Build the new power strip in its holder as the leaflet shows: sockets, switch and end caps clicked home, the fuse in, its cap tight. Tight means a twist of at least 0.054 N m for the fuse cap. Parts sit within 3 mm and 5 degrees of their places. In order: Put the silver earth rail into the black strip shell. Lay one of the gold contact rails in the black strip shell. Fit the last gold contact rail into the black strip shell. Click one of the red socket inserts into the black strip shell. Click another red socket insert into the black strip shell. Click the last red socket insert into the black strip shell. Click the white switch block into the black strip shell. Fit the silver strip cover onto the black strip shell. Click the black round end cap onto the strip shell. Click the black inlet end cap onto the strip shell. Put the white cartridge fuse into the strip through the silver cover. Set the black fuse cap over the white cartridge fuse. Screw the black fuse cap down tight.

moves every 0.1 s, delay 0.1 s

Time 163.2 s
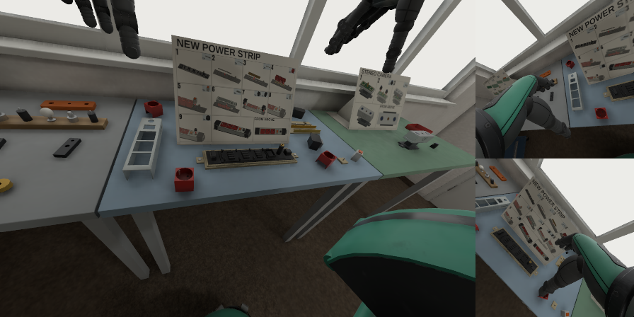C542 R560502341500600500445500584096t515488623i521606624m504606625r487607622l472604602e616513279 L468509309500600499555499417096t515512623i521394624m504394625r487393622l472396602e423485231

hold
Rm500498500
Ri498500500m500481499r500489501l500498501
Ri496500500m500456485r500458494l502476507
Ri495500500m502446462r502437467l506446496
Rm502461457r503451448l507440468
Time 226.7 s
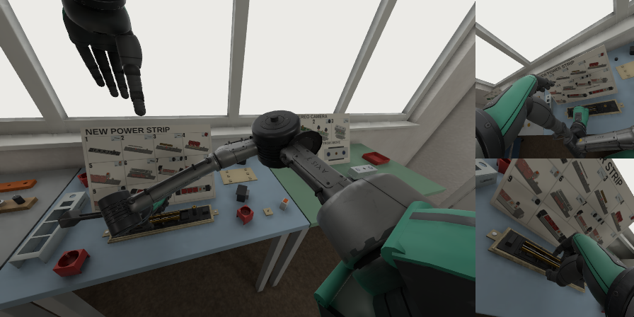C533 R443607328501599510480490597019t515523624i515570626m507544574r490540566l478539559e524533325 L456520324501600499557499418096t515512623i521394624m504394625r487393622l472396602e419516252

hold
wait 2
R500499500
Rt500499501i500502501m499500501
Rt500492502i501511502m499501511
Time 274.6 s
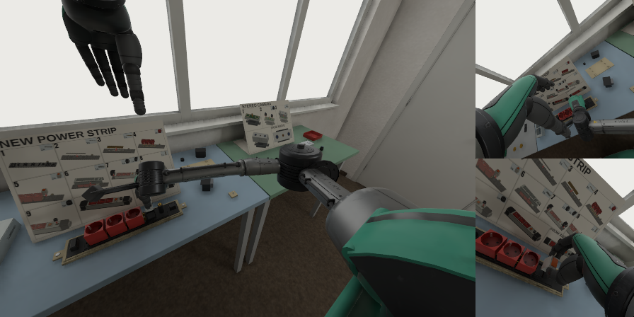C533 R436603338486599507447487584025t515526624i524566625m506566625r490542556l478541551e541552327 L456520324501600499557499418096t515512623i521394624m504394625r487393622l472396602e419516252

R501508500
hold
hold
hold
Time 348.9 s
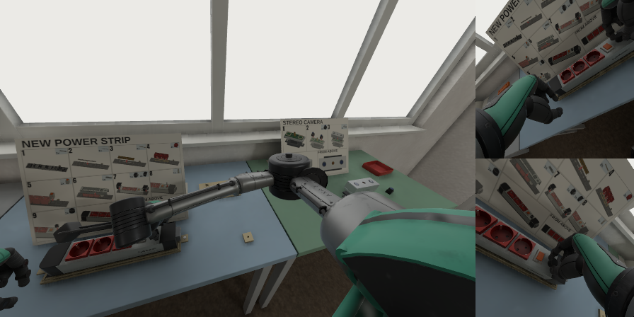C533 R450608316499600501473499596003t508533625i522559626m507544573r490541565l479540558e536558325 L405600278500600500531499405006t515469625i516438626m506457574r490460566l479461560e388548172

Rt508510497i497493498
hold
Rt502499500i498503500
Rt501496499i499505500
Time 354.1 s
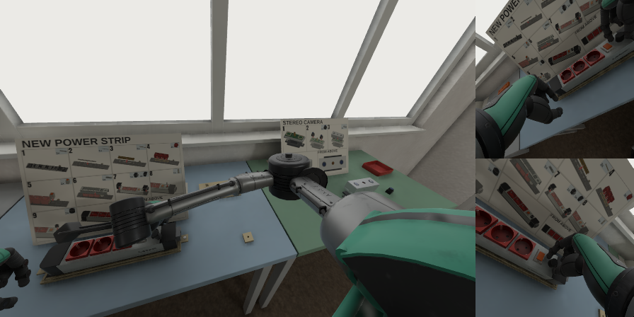C533 R450608316499600501473499596000t502536625i527556625m507544573r490541565l479540558e536558325 L405600278500600500531499405006t515469625i516438626m506457574r490460566l479461560e388548172

hold
Rt509506499i497497499
Rt509507498i496497498
Rt510507498i495496498
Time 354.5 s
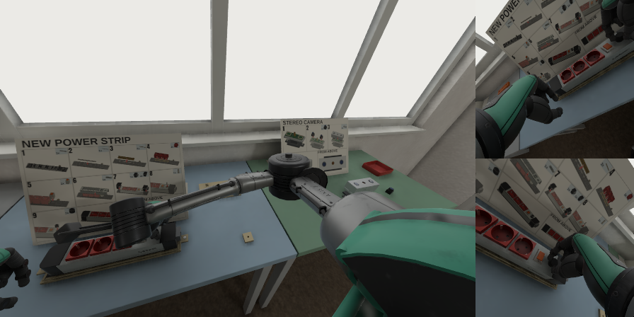C533 R450608316499600501473499596000t505535625i525556625m507544573r490541565l479540558e536558325 L405600278500600500531499405006t515469625i516438626m506457574r490460566l479461560e388548172

Rt510508497i495495498
Rt510509497i496494498
Ri497493498
Rt506511497
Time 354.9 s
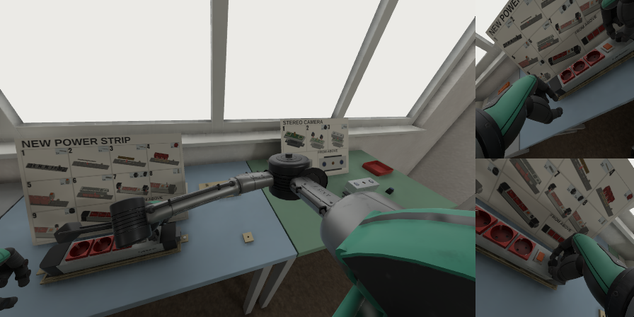C534 R450608316499600501473499596005t512532625i518560626m507544573r490541565l479540558e536558325 L405600278500600499531499405006t515469625i516438626m506457574r490460566l479461560e388548172

Rt502500499i498502500
Rt501496500i498505500
Ri499505500
Rt496497500i503503500
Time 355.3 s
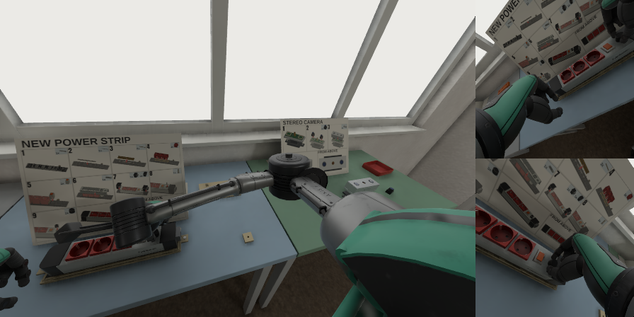C534 R450608316499600501473499596008t516531625i515563626m507544573r490541565l479540558e536558325 L405600278500600499531499405006t515469625i516438626m506457574r490460566l479461560e388548172

Rt490501500i509500500
Rt486505500i513496500
Rt488507500i511494500
Rt496508499i505493499
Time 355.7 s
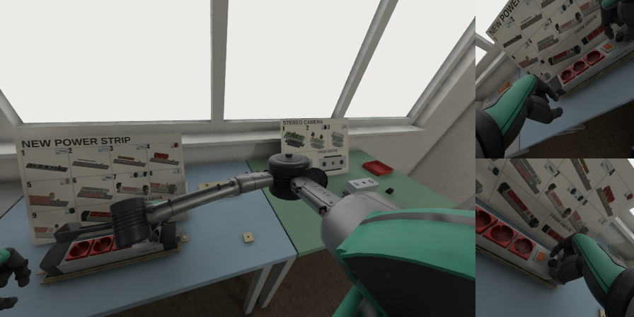C534 R450608316499600501473499596009t506530625i524565626m507544573r490541565l479540558e536558325 L405600278500600499531499405006t515469625i516438626m506457574r490460566l479461560e388548172

Rt500510498i498491498
Rt504512497i495489497
Rt506509499i495493499
hold
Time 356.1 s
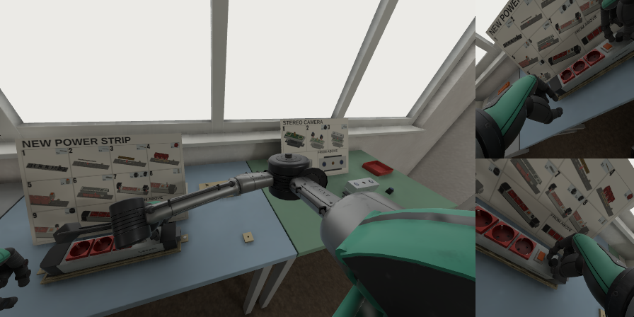C533 R450608315499600501473499596000t506536625i526554624m507544573r490541565l479540558e536558325 L405600278500600500531499405006t515469625i516438626m506457574r490460566l479461560e388548172

Rt506507499i497497499
Rt506507498i496497498
Rt507508497i496497498
Rt507508497i495496498
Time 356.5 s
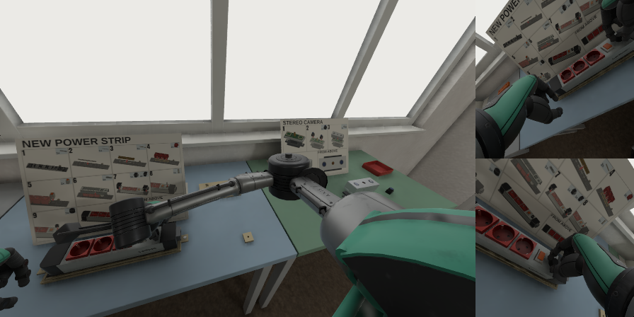C533 R450608315499600501473499596000t508535626i524556625m507544573r490541565l479540558e536558325 L405600278501600500531499405006t515469625i516438626m506457574r490460566l479461560e388548172

Rt507509496i495495497
Rt507509496
Ri498493498
Rt500499500i498503501
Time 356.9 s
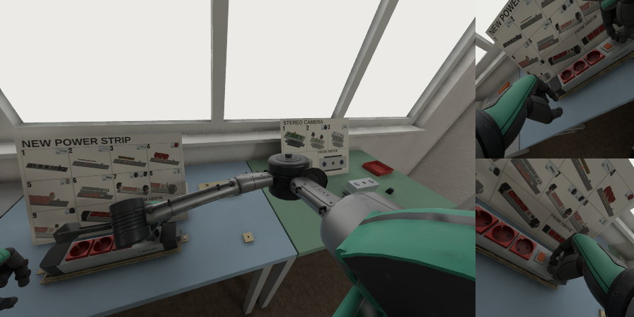C534 R450608315499600501473499596003t516534625i517560625m507544573r490541565l479540558e536558325 L405600278501600499531499405006t515469625i516438626m506457574r490460566l479461560e388548172

Rt498496500i498505500
Rt498494500i498506500
Rt496496500i501504500
Rt492499500i507501500
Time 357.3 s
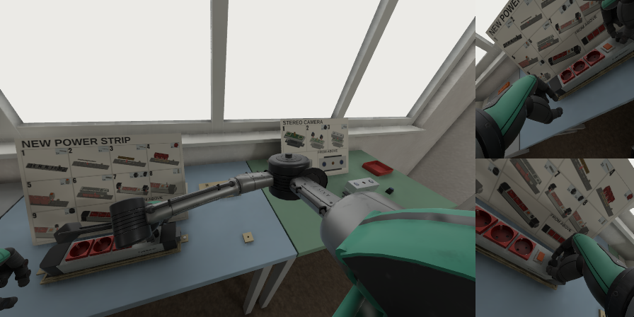C533 R450608316499600501473499596009t516530625i515565625m507544573r490541565l479540558e536558325 L405600278500600500531499405006t515469625i516438626m506457574r490460566l479461560e388548172

R500500500t487503500i512497500
Rt487507500i512494500
Rt492508500i507493500
Rt498509499i500492499
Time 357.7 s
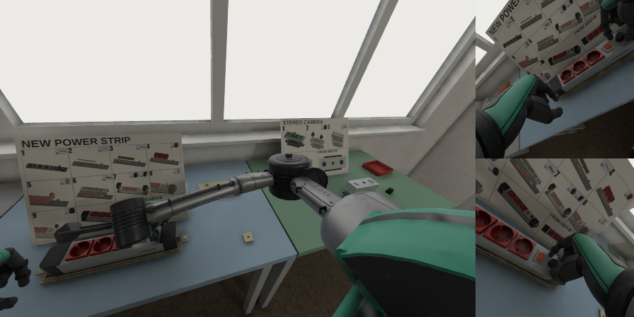C534 R450608316499600501473499596008t505530625i527563626m507544573r490541565l479540558e536558325 L405600278500600499531499405006t515469625i516438626m506457574r490460566l479461560e388548172

Rt503512498i496490498
Rt505513497i495490497
Rt506508499i497496499
Rt506506499i497497499
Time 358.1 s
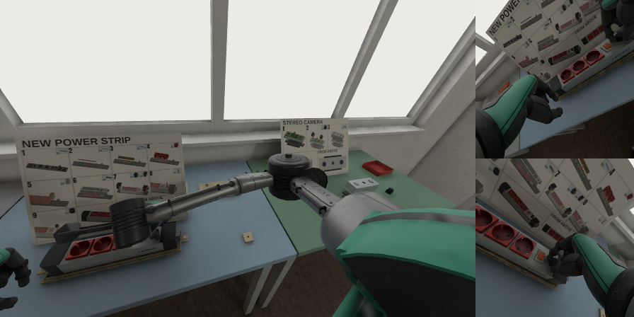C533 R450608315499600501473499596000t506537626i526554625m507544573r490541565l479540558e536558325 L405600278500600500531499405006t515469625i516438626m506457574r490460566l479461560e388548172

Rt506506498i496497498
Rt507507497i496497498
Rt507507497i495496498
Rt507508497i495496498
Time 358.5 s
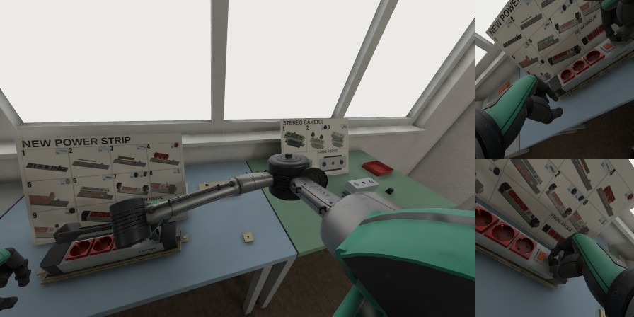C533 R450608315499600501473499596001t509535625i523557625m507544573r490541565l479540558e536558325 L405600278501600500531499405006t515469625i516438626m506457574r490460566l479461560e388548172

Rt507509497i496495498
Ri497493498
Rt504509497
Rt500497499i498503500
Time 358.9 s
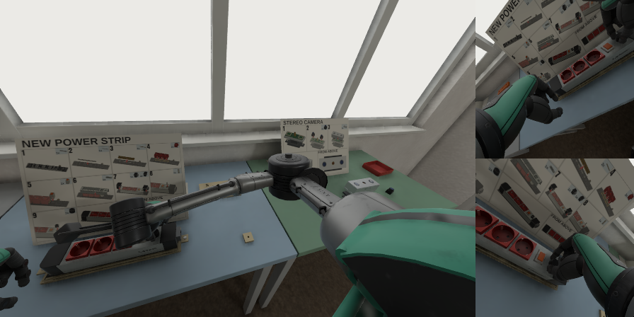C534 R450608316499600501473499596003t516534625i517560626m507544573r490541565l479540558e536558325 L405600278501600499531499405006t515469625i516438626m506457574r490460566l479461560e388548172

Rt499494500i499506500
Rt497494500
Rt493497500i504503500
Rt488501500i510499500
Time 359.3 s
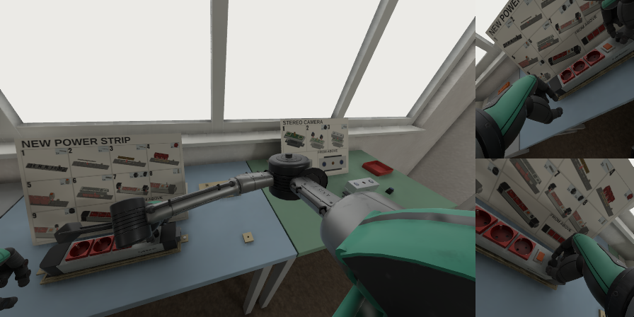C534 R450608316499600501473499596011t516528625i515566626m507544573r490541565l479540558e536558325 L405600278500600500531499405006t515469625i516438626m506457574r490460566l479461560e388548172

Rt486506500i513495500
Rt490508500i510493500
Rt496509499i503493499
Rt501511498i497491498
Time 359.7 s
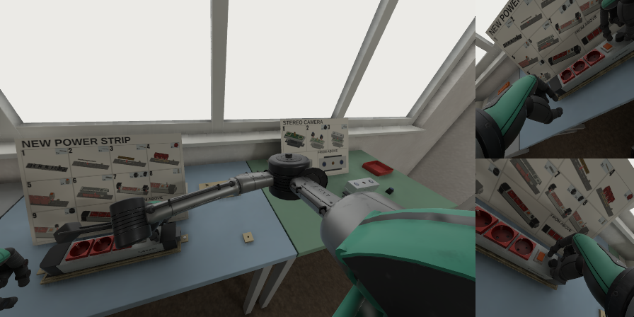C533 R450608315499600501473499596007t505531626i529562626m507544573r490541565l479540558e536558325 L405600278501600500531499405006t515469625i516438626m506457574r490460566l479461560e388548172

Rt504513497i494489497
Rt506509499i496494499
Ri497497499
Rt506507498i497497498
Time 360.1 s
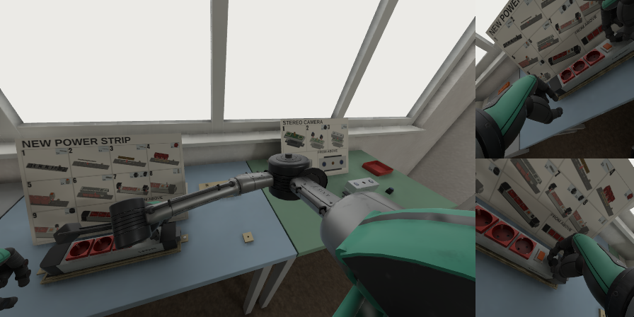C533 R450608315499600501473499596000t506536625i526554625m507544573r490541565l479540558e536558325 L405600278500600500531499405006t515469625i516438626m506457574r490460566l479461560e388548172

Rt507507497i496497498
Rt508508497i496497498
Rt508508497i495496498
Rt508509497i495495498
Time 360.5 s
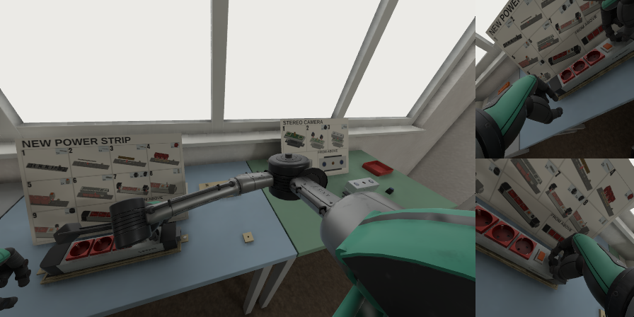C533 R450608315499600501473499596001t509534625i522557625m507544573r490541565l479540558e536558325 L405600278501600500531499405006t515469625i516438626m506457574r490460566l479461560e388548172

Rt507509497i496495498
hold
Rt501497500i498504501
Rt498493501i497507501
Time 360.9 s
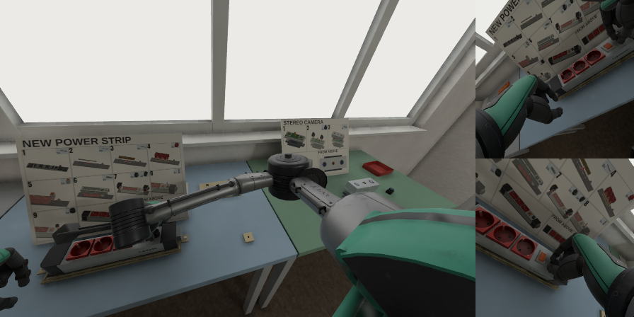C533 R450608315499600501473499596000t518536624i517558625m507544573r490541565l479540558e536558325 L405600278501600500531499405006t515469625i516438626m506457574r490460566l479461560e388548172

Rt498492500i498508500
R502500500t495495500i502504500
Rt490499500i508501500
Rt486504500i512496500
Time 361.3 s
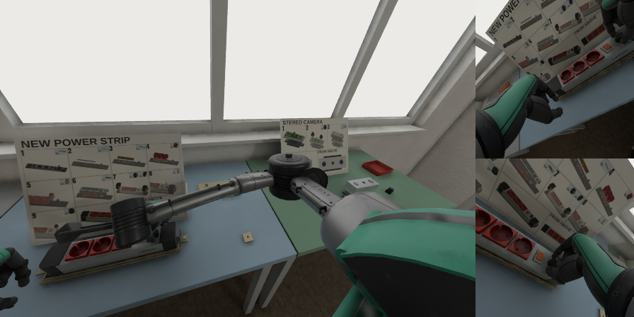C534 R450608316499600501473499596011t516529624i516566625m507544573r490541565l479540558e536558325 L405600278500600500531499405006t515469625i516438626m506457574r490460566l479461560e387548172

Rt487507500i511493500
Rt494508500i506493500
Rt499510499i499492499
Rt503512498i495490498
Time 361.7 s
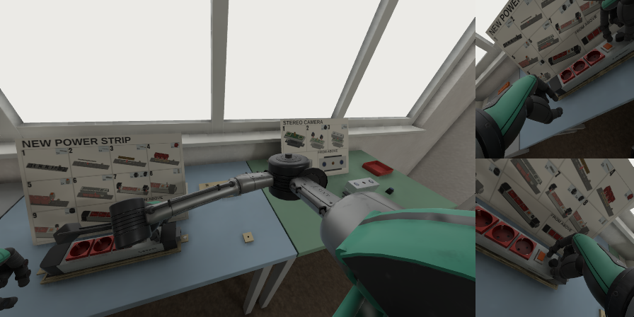C533 R450608316499600501473499596006t505532626i529561626m507544573r490541565l479540558e536558325 L405600278501600500531499405006t515469625i516438626m506457574r490460566l479461560e388548172

Rt505512497i495490497
Rt506508498i497496498
hold
Ri497497499
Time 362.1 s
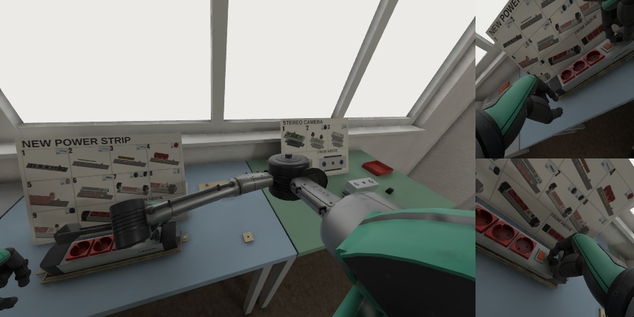C533 R450608315499600501473499596000t506536625i525554625m507544573r490541565l479540558e536558325 L405600278500600500531499405006t515469625i516438626m506457574r490460566l479461560e388548172

Rt506507498
Rt507507498i497497498
Rt507507498i496497498
Rt506507498
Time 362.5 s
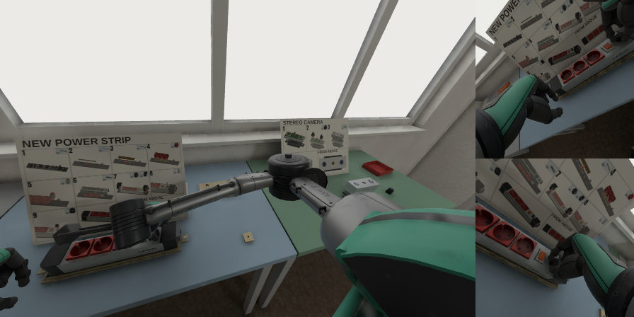C533 R450608315499600501473499596000t510535625i523556625m507544573r490541565l479540558e536558325 L405600278501600500531499405006t515469625i516438626m506457574r490460566l479461560e388548172

hold
Rt504507498i498497499
Rt497496500i500507501
Rt496493500i501509501
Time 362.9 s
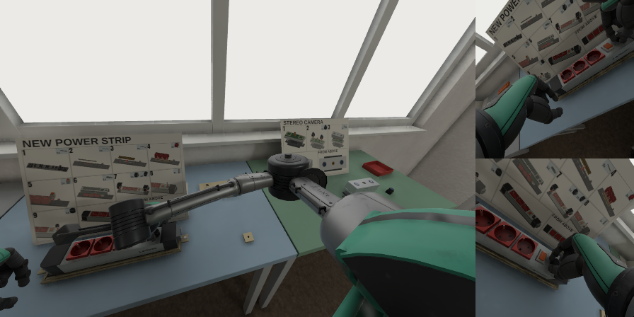C533 R450608315499600501472499596000t513536625i521557625m507544573r490541565l479540558e536558325 L405600278501600500531499405006t515469625i516438626m506457574r490460566l479461560e388548172

Rt495494500i502508501
Rt494499499i504502500
Rt492503500i506498500
Rt492505500i507495500
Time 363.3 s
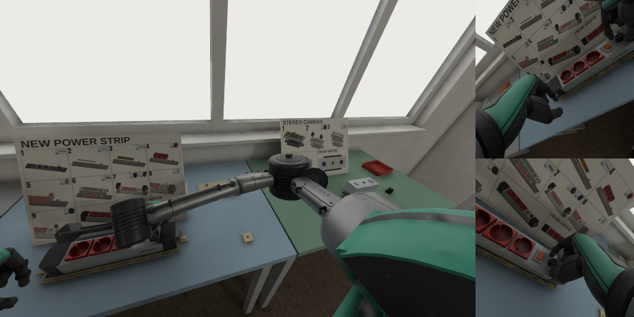C534 R450608316499600501473499596009t506530625i525564626m507544573r490541565l479540558e536558325 L405600278500600499531499405006t515469625i516438626m506457574r490460566l479461560e388548172

Rt494506500i505495500
Rt498508499i500493499
Rt502511498i496491498
Rt505512497i494490497
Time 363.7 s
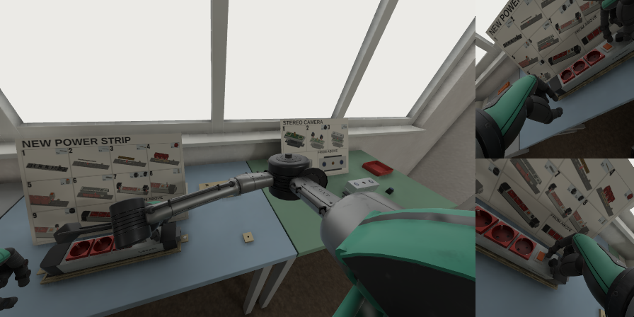C533 R450608315499600501473499596000t506535626i528556625m507544573r490541565l479540558e536558325 L405600278500600500531499405006t515469625i516438626m506457574r490460566l479461560e388548172

Rt506508499i496495499
hold
Rt505507499i498497499
hold
Rt505508498
Ri498497499
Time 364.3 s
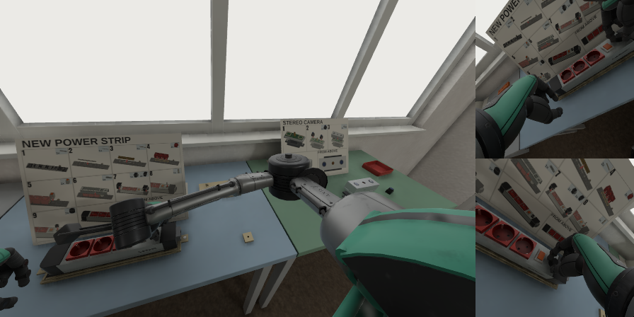C533 R450608315499600501473499596000t507535626i525554625m507544573r490541565l479540558e536558325 L405600278500600500531499405006t515469625i516438626m506457574r490460566l479461560e388548172

Rt506507498i497497498
hold
hold
Rt496500499i501505501
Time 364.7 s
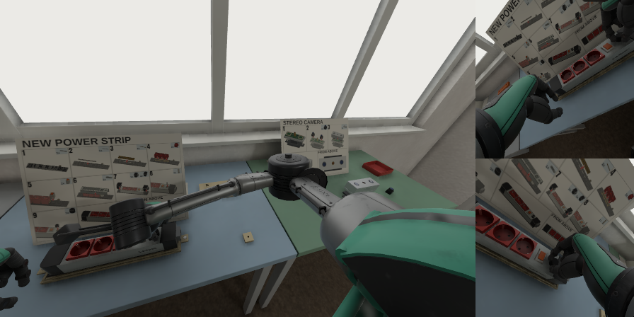C533 R450608315499600501473499596000t509535625i523555624m507544573r490541565l479540558e536558325 L405600278501600500531499405006t515469625i516438626m506457574r490460566l479461560e388548172

Rt494498499i503507501
Rt494497499i504507501
Rt496499499
Rt495501499i503500500
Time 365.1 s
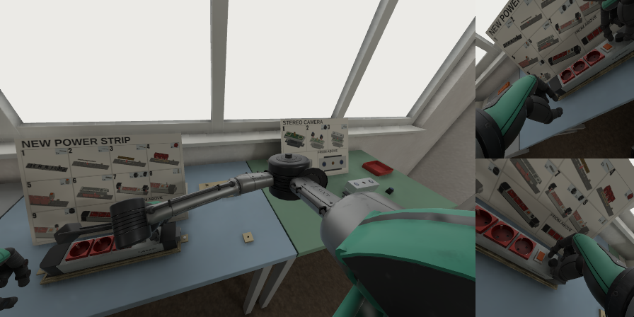C534 R450608315499600501473499596006t506532625i527562626m507544573r490541565l479540558e536558325 L405600278500600499531499405006t515469625i516438626m506457574r490460566l479461560e388548172

Rt494503500i503498500
Ri503497500
Rt497505499i500496499
Rt500508498i496493498
